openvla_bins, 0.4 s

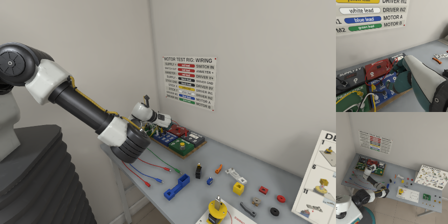R -15 80 962, 7 53 85, 100 -6 -4, 15, tips 15 25 125, 15 66 126, 7 44 74, -10 40 66, -21 39 59. Base. Camera 580, -7 -91 -41

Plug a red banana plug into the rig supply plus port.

126 132 86 129 128 128 31 128 129 128 128 128 128 128 128 128 128 128 128 128 128 128 128 128 128
